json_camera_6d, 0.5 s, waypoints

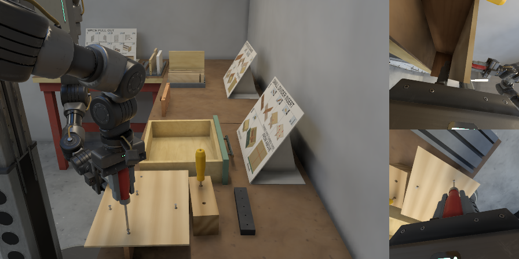R -166 144 762, 0 91 42, -71 30 -64, 27. L -244 178 995, 67 31 -68, 0 -91 -42, 22. Base. Camera 1469, 0 -91 -42
{"right": {"position": [-0.166, 0.144, 0.762], "rotation": [0.702, 0.301, -0.645, -0.712, 0.297, -0.636], "gripper": 0.027}, "left": {"position": [-0.244, 0.178, 0.995], "rotation": [0.746, -0.282, 0.603, -0.002, -0.907, -0.422], "gripper": 0.022}, "base": [0.000, 0.000, 0.000]}

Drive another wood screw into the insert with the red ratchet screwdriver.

{"right": {"position": [-0.164, 0.147, 0.764], "rotation": [-0.449, 0.381, -0.808, -0.893, -0.189, 0.407], "gripper": 0.000}, "left": {"position": [-0.244, 0.178, 0.995], "rotation": [0.746, -0.282, 0.603, -0.001, -0.907, -0.422], "gripper": 0.022}, "base": [0.000, 0.000, 0.000]}
